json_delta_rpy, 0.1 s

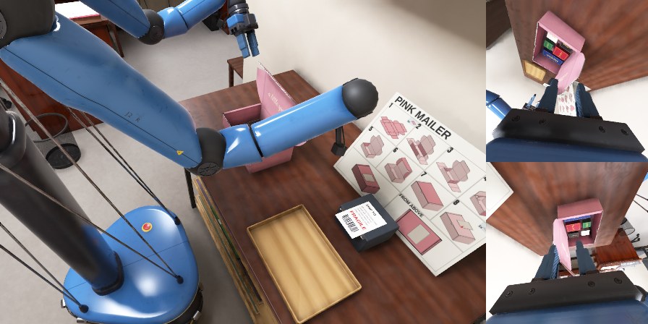R 597 -193 236, 5 58 -81, -100 5 -2, 35. L 619 191 246, 2 -67 -74, 93 28 -23, 35. Base. Camera 172 -641 764, 30 58 -76, 90 -43 3

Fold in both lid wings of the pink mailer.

{"right": {"position": {"x": 9.1, "y": 4.8, "z": 0.0}, "rotation": {"roll": 0.1, "pitch": 0.4, "yaw": 0.5}}, "left": {"position": {"x": 3.5, "y": -2.1, "z": -3.1}, "rotation": {"roll": 1.9, "pitch": -3.5, "yaw": -5.8}}}
